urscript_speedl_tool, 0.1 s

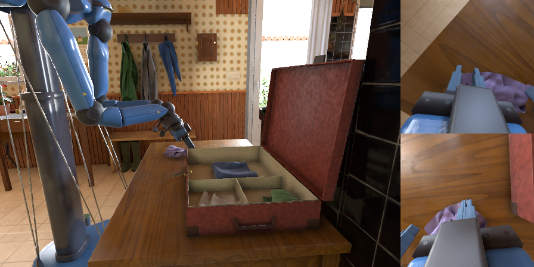R -52 332 1057, 47 86 21, 18 14 -97, 2. L -132 334 1228, 46 86 21, 53 -9 -84, 28. Base. Camera 388, -1 24 97, 100 2 0

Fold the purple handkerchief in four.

speedl(in_tool([0.009, 0.009, -0.004, 0.01, 0.04, 0.04]), a=5) # right
rq_move(253) # right
speedl(in_tool([-0.012, 0.014, 0.009, -0.01, 0.03, -0.06]), a=5) # left
rq_move(180) # left
set_base([0.000, 0.000, 0.00])
